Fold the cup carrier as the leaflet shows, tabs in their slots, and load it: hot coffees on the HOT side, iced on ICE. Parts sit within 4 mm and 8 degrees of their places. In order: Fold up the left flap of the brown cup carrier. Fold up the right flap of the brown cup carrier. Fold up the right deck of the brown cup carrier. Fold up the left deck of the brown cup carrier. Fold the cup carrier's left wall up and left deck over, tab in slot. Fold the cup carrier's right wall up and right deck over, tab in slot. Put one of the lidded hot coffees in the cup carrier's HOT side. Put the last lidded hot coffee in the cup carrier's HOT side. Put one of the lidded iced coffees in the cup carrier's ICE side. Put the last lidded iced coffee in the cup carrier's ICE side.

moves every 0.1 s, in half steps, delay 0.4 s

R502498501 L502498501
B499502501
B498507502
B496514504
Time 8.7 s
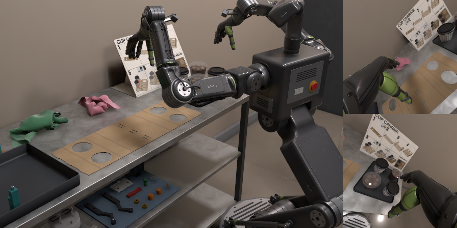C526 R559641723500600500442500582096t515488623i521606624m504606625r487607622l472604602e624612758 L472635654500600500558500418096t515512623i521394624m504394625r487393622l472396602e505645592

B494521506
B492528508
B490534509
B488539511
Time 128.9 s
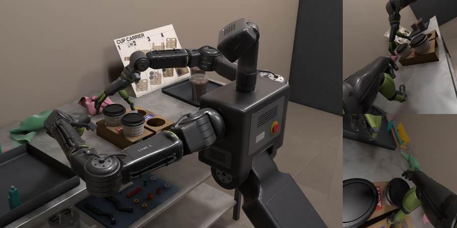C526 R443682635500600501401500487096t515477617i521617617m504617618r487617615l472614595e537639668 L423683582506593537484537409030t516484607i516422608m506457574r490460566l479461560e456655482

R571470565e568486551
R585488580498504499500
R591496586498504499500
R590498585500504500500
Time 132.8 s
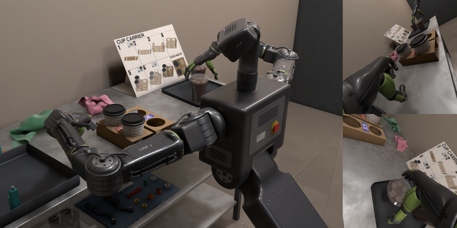C526 R534682721500600500400500500096t515477617i521617617m504617618r487617615l472614595e621649686 L423683582506593537484537409030t516484607i516422608m506457574r490460566l479461560e456655482

hold
Ri500496503m500496503r500495503l500495504
Ri500495503m500495503r500495503l500491506
Ri500495503m500495503r500495503
Rt500503502i500494503m500495503r500495503
Rt500504502i500494503m500495502r500494502l501497502
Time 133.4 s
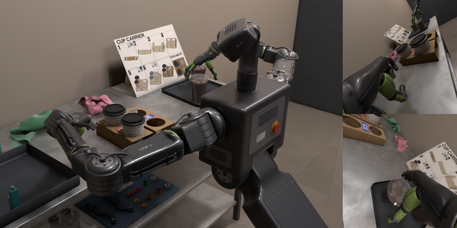C526 R534682721500600500400500500096t515481619i521614619m504614621r487615617l472611598e621649686 L423683582506593537484537409030t516484607i516422608m506457574r490460566l479461560e456655482

Rt500505503i500496502m501500500r500494501l501496502
Rt500506502i499500500m500501499r500495500
Rt500505502i500501499r500496500
Rt500506502r500496500l500497501
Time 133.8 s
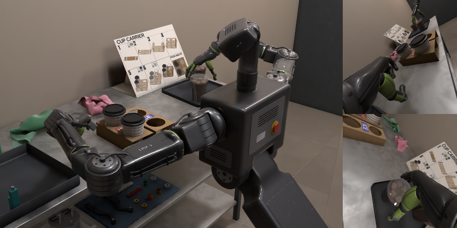C526 R534682721500600500400500500096t515483620i521609623m504609624r487609621l472602604e621649686 L423683582506593537484537409030t516484607i516422608m506457574r490460566l479461560e456655482

Rt500507501r500501500l500497501
Ri500502499
Rt500504500r500502500l500493503
Rt500504500l500488503
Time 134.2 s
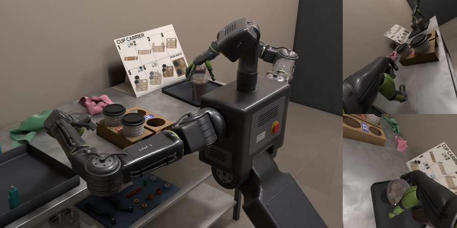C526 R534682721500600500400500500096t515488623i521607624m504609624r487603622l472598605e621649686 L423683582506593537484537409030t516484607i516422608m506457574r490460566l479461560e456655482

R503500499t500504500l500489502
Rt500504500l500495500
Rt500504501i500495502m500499501l499517495
Rt500515501i500489503m500495501r501498500
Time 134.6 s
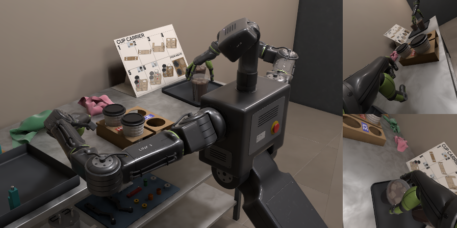C526 R534682721500600500400500500096t515496625i521605624m504609624r487603622l472594607e621649686 L423683582506593537484537409030t516484607i516422608m506457574r490460566l479461560e456655482

Rt501527500i499483504m500492501r501497501
Rt501529500i499483504m500493501r500496501
Rt501530498i499480504m500492502l501500500
hold
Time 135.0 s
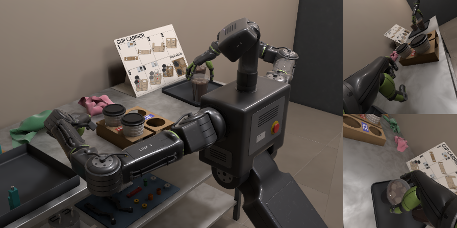C526 R534682721500600500400500500094t515499625i521605624m504609624r487603622l472588609e621649686 L423683582506593537484537409030t516484607i516422608m506457574r490460566l479461560e456655482

Ri499479504
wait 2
R501480498
R499458497
R494428490
R489410475
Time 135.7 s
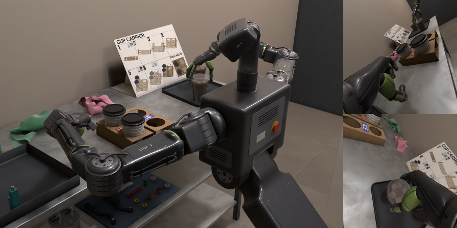C526 R534682721499600500400499500089t515501625i522604625m504605625r487601622l473599605e621649686 L423683582506593537484537409030t516484607i516422608m506457574r490460566l479461560e456655482

R477418452e481472505
R463440432e485472503
R455466418e481486505
R452484412e478490506
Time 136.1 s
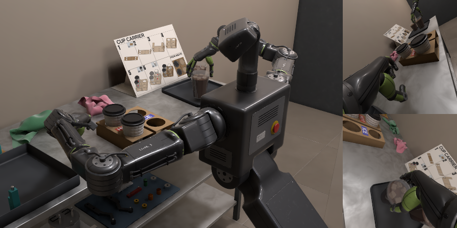C526 R533674720500600500400500500088t515501625i521603625m504605626r487601622l473599605e619647686 L423683582506593536484537409030t516484607i516422608m506457574r490460566l479461560e456655482

R448494410
R448494410
R448496410
R449496408
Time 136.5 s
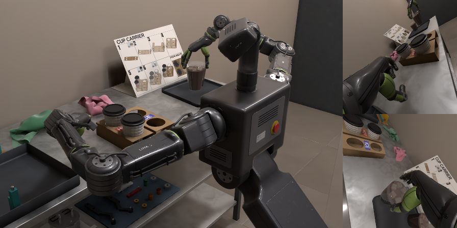C526 R526661707500600501400500500088t515501625i521603625m504605626r487601622l473599605e616642687 L423683582506593537484537409030t516484607i516422608m506457574r490460566l479461560e456655482

R451496409e450482506
R451496409e445474503
R450496411
R450496411t501531498i498481503r502497500
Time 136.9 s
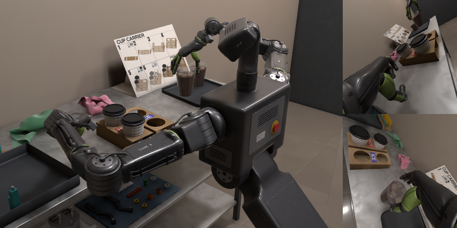C526 R514661687500600500400500500088t515501625i522603625m504605626r487601622l473599605e609640689 L423683582506593536484537409030t516484607i516422608m506457574r490460566l479461560e456655482

R452494412
R453494410
R453496410e422468483
R454498416
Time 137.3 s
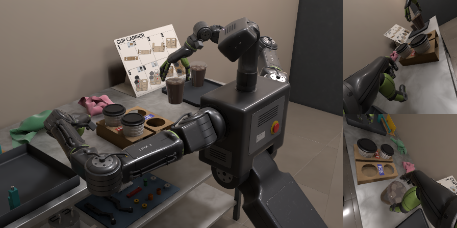C526 R503661667500600500400500500088t515501625i522603625m504605626r487601622l473599605e596635690 L423683582506593537484537409030t516484607i516422608m506457574r490460566l479461560e456655482

R462504427
R472512444
R485508470
R498500492
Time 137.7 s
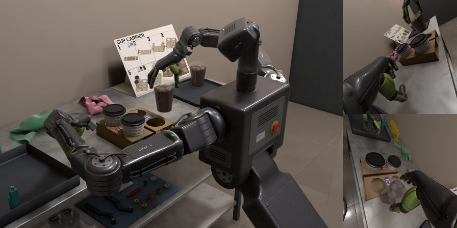C526 R491661647500600500400500500088t515501625i521603625m504605626r488601622l473599605e579630687 L423683582506593537484537409030t516484607i516422608m506457574r490460566l479461560e456655482

hold
hold
hold
hold
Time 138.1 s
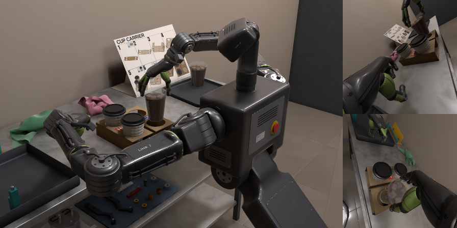C526 R484664634500600500400500500088t515501625i521603625m503605626r488601622l473599605e567627684 L423683582506593537484537409030t516484607i516422608m506457574r490460566l479461560e456655482

R503514502m501493500r500496501
R505532503
R505540503
R503542502
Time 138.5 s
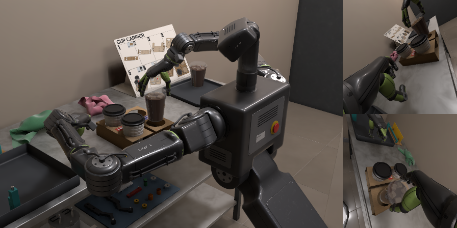C526 R484664635500600500400500500088t515501625i521603625m503605626r488601622l473599605e567628684 L423683582506593537484537409030t516484607i516422608m506457574r490460566l479461560e456655482

R504546500
R504546500e500520504
R503538499e497512501
R503528499
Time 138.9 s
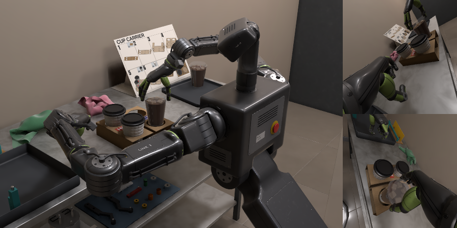C526 R485670635500600500400500500088t515501625i521603625m504605625r488601622l473599605e568631685 L423683582506593537484537409030t516484607i516422608m506457574r490460566l479461560e456655482

R503512499
hold
hold
hold
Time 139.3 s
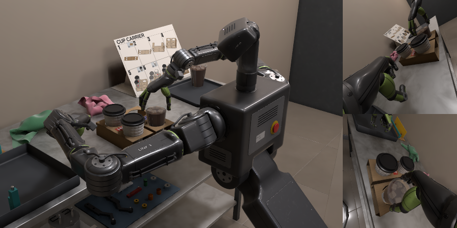C526 R485680635500600500400500500088t515501625i521603625m504605625r488601622l473599605e568636686 L423683582506593537484537409030t516484607i516422608m506457574r490460566l479461560e456655482

R503502502t500516500i499491502m501497500r500498500
Rt499500500i500499500m500500501r500500501
Rt500498500i500502500m500502500r500502500l500502499
Rt500496500i500503499m500504499r500503500l500503498
R502500501t500488498i500509496m500509495r500510496l500508495
Rt500478493i499515491m500513492r500514493l500513491
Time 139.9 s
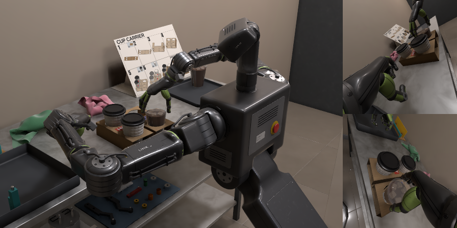C526 R485682635499600500400499500089t516501625i521604625m504605625r487601622l473599605e568637686 L423683582506593537484537409030t516484607i516422608m506457574r490460566l479461560e456655482

Rt500482494i500513492m500510494r500510495l499513491
Rt499489495i500504497m500503498r500506496
Rr500503499l499506496
Rt500499499r500502499l499504497
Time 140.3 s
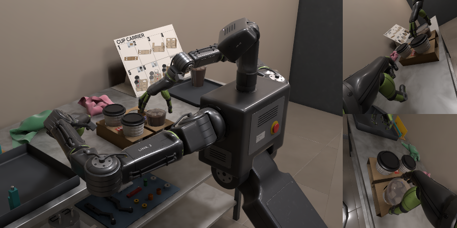C526 R485683635500600500400500500096t515492624i521610622m504612622r487608620l473602604e568637686 L423683582506593537484537409030t516484607i516422608m506457574r490460566l479461560e456655482

hold
hold
Rl500501499
hold
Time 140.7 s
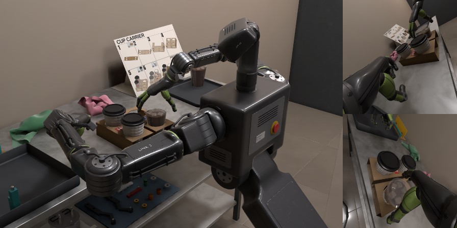C526 R485682635500600500400500500096t515477618i521617617m504618619r487617615l473612597e567637686 L423683582506593537484537409030t516484607i516422608m506457574r490460566l479461560e456655482

R504482500
R504454500
R509440517500506500500
R517442542500514500500
R528460574500522500500
R537480600500530500500
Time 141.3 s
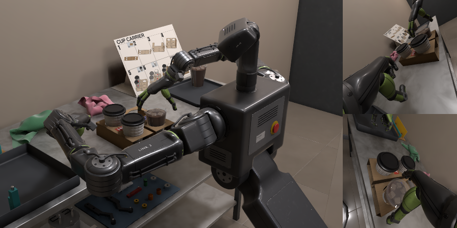C526 R485680635500600500400500500096t515477617i521617618m504617619r487618615l472614595e568636686 L423683582506593537484537409030t516484607i516422608m506457574r490460566l479461560e456655482

R541494612500536500500e573504514
R545498614500538500500e571502509
R544496611500536500500
R543498613500536500500
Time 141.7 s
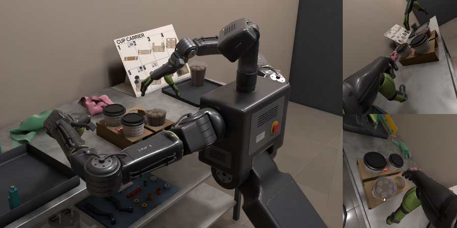C526 R489670647500600500401500512096t515477617i521617618m504617619r487618615l472615594e574632687 L423683582506593537484537409030t516484607i516422608m506457574r490460566l479461560e456655482

R544496616500536500500
R544496616501536498500
R544496616503536499500
R542498615502536501500e532504498
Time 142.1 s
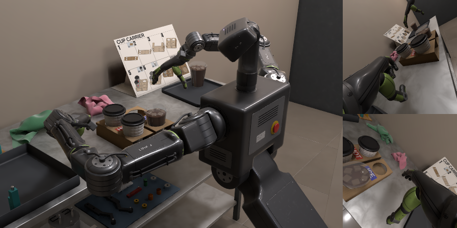C526 R498669672500600500408500540096t515477617i521617618m504617619r487618615l472615594e590634690 L423683582506593537484537409030t516484607i516422608m506457574r490460566l479461560e456655482

R542498615500536500500e523500497
R542496615500536500500e515498497
R542494615502536501500e507502500
R545494614503536499500e500500500
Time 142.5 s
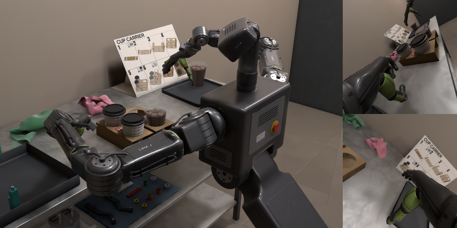C526 R507669698500600500423500563096t515477617i521617618m504617619r487618615l472615594e600637690 L423683582506593537484537409030t516484607i516422608m506457574r490460566l479461560e456655482

R546496612501538498500
R543494613502538501500
R540494614502536501500
R540494614503536499500
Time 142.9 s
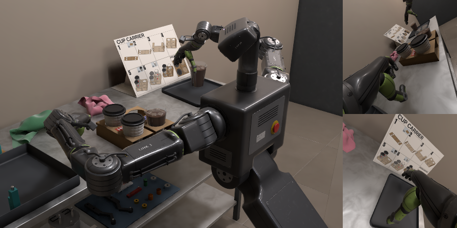C526 R516668724500600499443500582096t515477617i521617618m504617619r487618615l472615594e604637689 L423683582506593537484537409030t516484607i516422608m506457574r490460566l479461560e456655482

R536496604503534499500
R531496590502528501500
R522496561502520501500
R508498526
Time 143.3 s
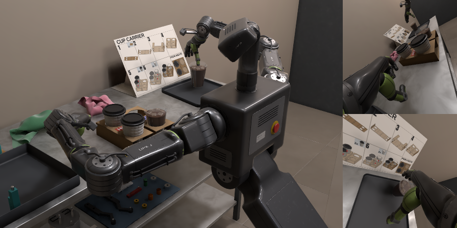C526 R525668749500600499469501595096t515477617i521617618m504617619r487618615l472615594e600637690 L423683582506593537484537409030t516484607i516422608m506457574r490460566l479461560e456655482

R500498504
R501496498503500499500
hold
hold
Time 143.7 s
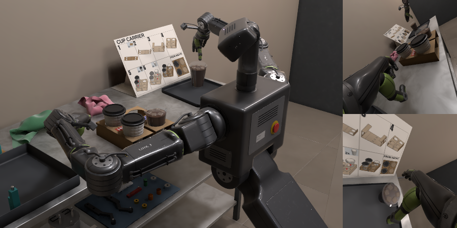C526 R531668766500600499487501599096t515477617i521617618m504617619r487618615l472615594e589636690 L423683582506593537484537409030t516484607i516422608m506457574r490460566l479461560e456655482

R502526501e506506501
R502554501e515520502
R503564502e514526504
R502558501e511522502
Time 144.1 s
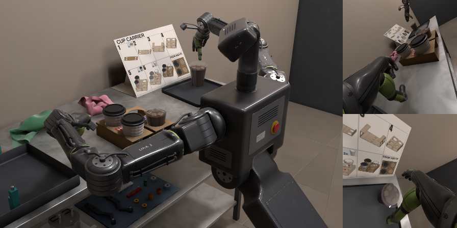C526 R531667766500600500487500599096t515477617i521617618m504617619r487618615l472615594e589636690 L423683582506593537484537409030t516484607i516422608m506457574r490460566l479461560e456655482

R503534499e506514501
hold
R501496498
R501498498
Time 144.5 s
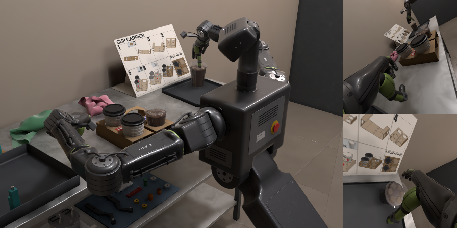C526 R531679767500600500487500599096t515477617i521617618m504617619r487618615l472615594e591640691 L423683582506593537484537409030t516484607i516422608m506457574r490460566l479461560e456655482

Rt500504502i500495503m500495503r500495503l500496504
Rt500505502
Rt500505502i500495503m500495503r500495503l500496504
Ri500496503m500495503r500495503l500496503
Ri500496503m500496503r500496503l500496503
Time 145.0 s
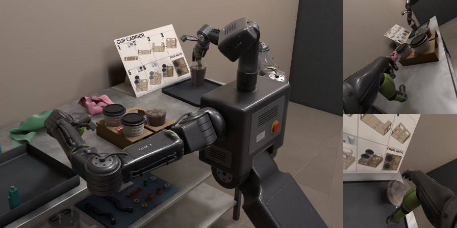C526 R531682767500600500487500599096t515477617i521617618m504617619r487618615l472615594e592641691 L423683582506593537484537409030t516484607i516422608m506457574r490460566l479461560e456655482

Rt500501501i500494503m500495503r500495503l500492505
Rt500503502i500492503m500495502r500495502
Rt500504503m500494501r500494501
Rt500505503i500501500m500495500r500495500
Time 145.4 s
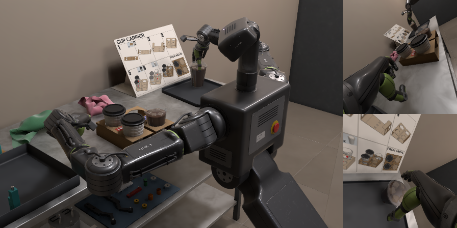C526 R531682767500600500487500599096t515482620i521611621m504611622r487612619l472609599e591641691 L423683582506593537484537409030t516484607i516422608m506457574r490460566l479461560e456655482

Rt500506502m500495500r500496500
Rt500506502m500501500r500496500
Rt500504501r500495500l500504498
Rt500508501
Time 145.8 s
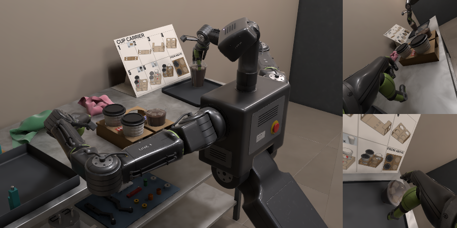C526 R531682767500600500487500599096t515484621i521605624m504605625r487605622l472601604e591641691 L423683582506593537484537409030t516484607i516422608m506457574r490460566l479461560e456655482

Rr500501500
Rt500505500r500501500
Rt500504500r500501500
Rt500501500i500499500
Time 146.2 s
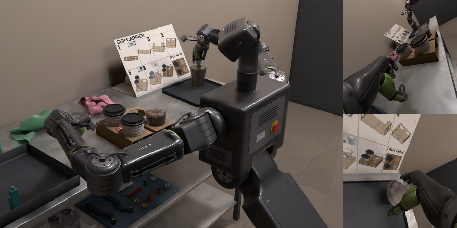C526 R531682767500600500487500599096t515491624i521607624m504605625r488600622l472602604e591641691 L423683582506593537484537409030t516484607i516422608m506457574r490460566l479461560e456655482

Rt500511501i500493502m500496500r500499500l500499500
Rt500523501i499488503m500493501r500497500l500499501
Rt501531500i499485504m500491501
Rl500502499
R503494499t500530498i500484504m500489501r501495501l500501500
R503478499r501494501
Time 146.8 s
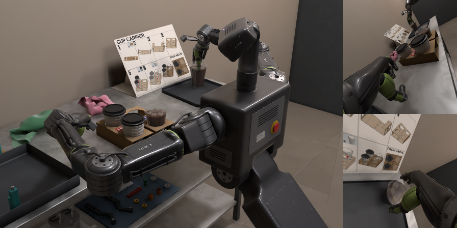C526 R531682767500600500487500599092t516499624i521605624m504605625r487600622l472604602e591641691 L423683582506593537484537409030t516484607i516422608m506457574r490460566l479461560e456655482

R499454497l500498501
R490424485i499485503r501495501l500498501
R483406469t500531498m501490500l500498501
R469418445l500497501
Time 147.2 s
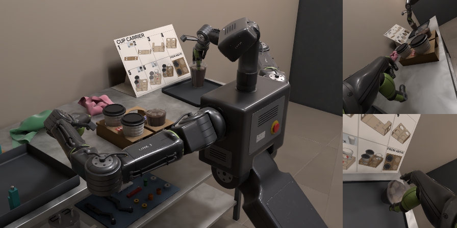C526 R531682767500600500487500599088t516501625i521604625m504604625r487600621l472605602e591641691 L423683582506593537484537409030t516484607i516422608m506457574r490460566l479461560e456655482

R455446423i499487503r500497500l499497501e496472495
R446472411e499480495
R443488407e493488496
R443496407e486492496
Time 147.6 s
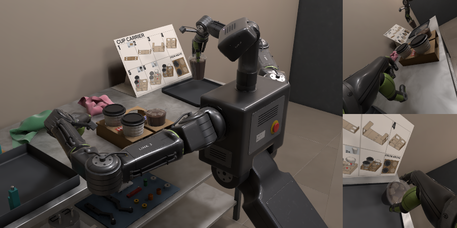C526 R530668764500600500487500599088t516500625i521602625m504602626r487598622l473600605e590636690 L423683582506593536484537409030t516484607i516422608m506457574r490460566l479461560e456655482

R443498407e477490496
R442496404
R442496404r501496501l500504498
R443496407
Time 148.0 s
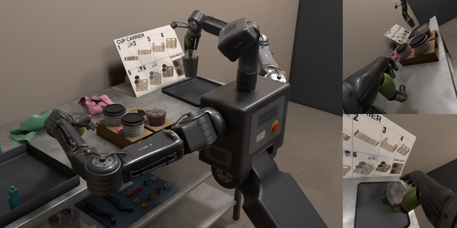C526 R518661746500600501487499599088t515500624i522602625m504602626r487598622l473594608e589632689 L423683582506593537484537409030t516484607i516422608m506457574r490460566l479461560e456655482

R442496408e447486488
R443494407e445482484
R444494405e444484481
R446496406e439488478
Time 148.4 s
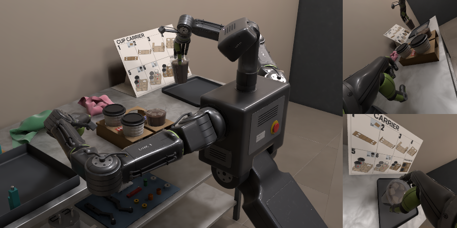C526 R505661725500600501487499599088t515500624i522602626m504602626r487598622l473594608e583630688 L423683582506593537484537409030t516484607i516422608m506457574r490460566l479461560e456655482

R446496406e433488472
R444498405e429492468
R443496407e428486460
R443496407e433474452
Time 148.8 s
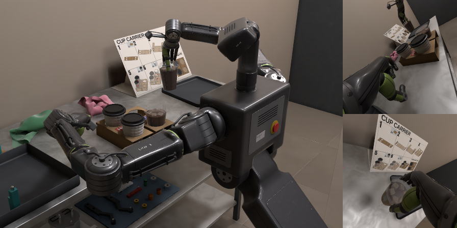C526 R492661704500600500487499599088t515500624i522602626m504602626r487598622l473594607e571627685 L423683582506593537484537409030t516484607i516422608m506457574r490460566l479461560e456655482

R445496408e433472445
R447496409e432484442
R448498410e433496440
R455504423t502532498i498488502r501497500e442502445
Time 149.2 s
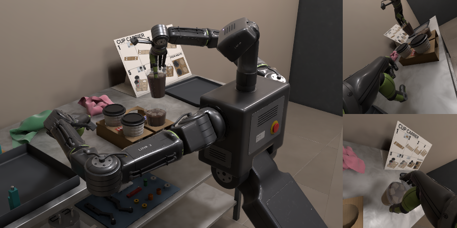C526 R479661684500600500487500599088t515500624i522602626m504602626r487598622l473594607e556624678 L423683582506593537484537409030t516484607i516422608m506457574r490460566l479461560e456655482

R465512440e455508458
R483510469e475506476
R498502492
hold
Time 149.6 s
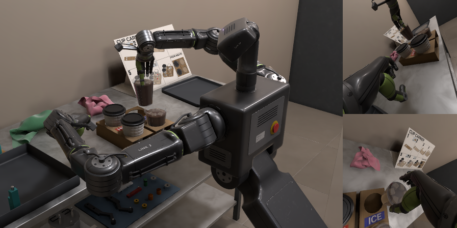C526 R466661663500600500487500599088t515500624i522602626m504602626r487598622l473594607e542620665 L423683582506593537484537409030t516484607i516422608m506457574r490460566l479461560e456655482

hold
hold
hold
R497512501t500532498r501496500
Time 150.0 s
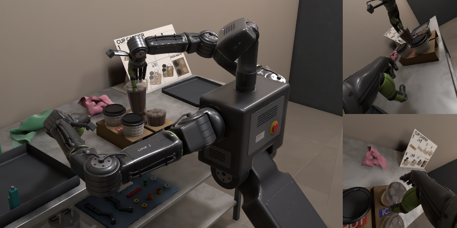C526 R461664655500600500487500599088t516500624i521602625m504602626r487598622l473594607e536622660 L423683582506593537484537409030t516484607i516422608m506457574r490460566l479461560e456655482

R494530503
R497540505
R502540504
R504542500
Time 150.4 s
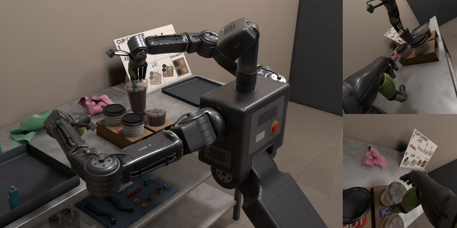C526 R461664655500600500487500599088t516500624i521602625m504602626r487598622l473594607e536621660 L423683582506593537484537409030t516484607i516422608m506457574r490460566l479461560e456655482

R503544499
R503538499
R504528500
R504512500
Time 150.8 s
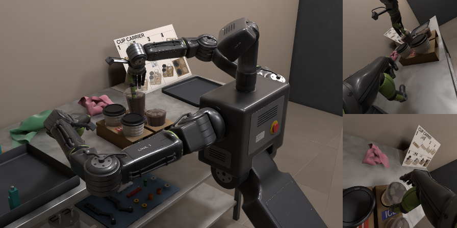C526 R460673656500600500487500599087t516500624i521602625m504602626r487598622l473595607e534626661 L423683582506593537484537409030t516484607i516422608m506457574r490460566l479461560e456655482

Rt499532498i499489502r501495501
hold
hold
R502502501t500516501i499495502m501495501r501498500l500502499
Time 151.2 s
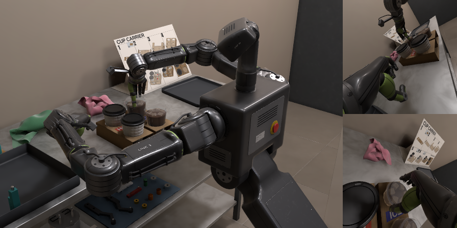C526 R460682656500600500487500599088t516500624i521602625m504602626r487598622l473595607e534631662 L423683582506593537484537409030t516484607i516422608m506457574r490460566l479461560e456655482

Rt501500500i500501500m500499500r500500499l500500501
Rt501498500i500502499m500502500r500502500l500502499
Rt501497500i500505498m500504499r500504500l500504498
Rt501489498i500511494m500511495r500511499l500511494
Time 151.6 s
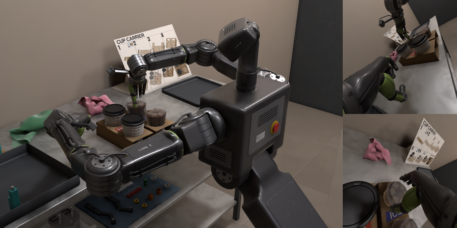C526 R460682656500600500487500599088t515500624i521602625m504602625r487598622l473595607e534631662 L423683582506593537484537409030t516484607i516422608m506457574r490460566l479461560e456655482

Rt500477492i500521488m500513493r500515495l499518488
R503496499t500482493i500516491l499515490
Rt499490495i500505496m500505498r500509495
hold
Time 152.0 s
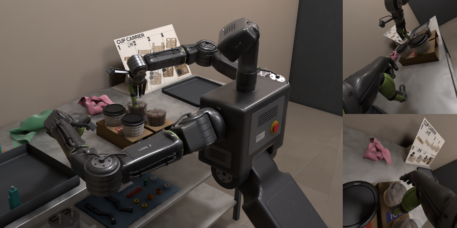C526 R460682656500600500487500599094t515495624i521602625m504605625r487601622l473598606e534632662 L423683582506593537484537409030t516484607i516422608m506457574r490460566l479461560e456655482

Rt500501500
hold
hold
R503484499e500484493
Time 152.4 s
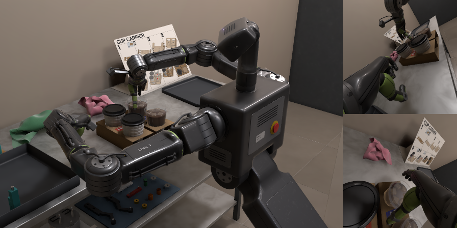C526 R460682656500600500487500599096t515476617i521618617m504617619r487617616l472614595e534632662 L423683582506593537484537409030t516484607i516422608m506457574r490460566l479461560e456655482

R503456499
R511434502500496500500
R524424507500486500500
R542436515500474500500
R565458524500460500500
